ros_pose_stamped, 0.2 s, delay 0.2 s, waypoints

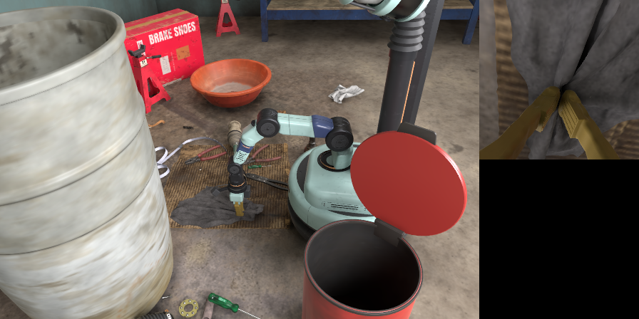R 390 50 21, 0 0 -100, 8 -100 0, 2. Camera 75 1007 1041, 23 -76 -61, -97 -24 -8
pose: {position: {x: 0.3903, y: 0.0501, z: 0.0205}, orientation: {x: -0.999, y: -0.041, z: -0.003, w: 0.002}}
gripper: {position: 0.0020}

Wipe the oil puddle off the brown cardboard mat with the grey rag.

pose: {position: {x: 0.3884, y: 0.0504, z: 0.0185}, orientation: {x: -0.999, y: -0.041, z: -0.002, w: 0.002}}
gripper: {position: 0.0000}
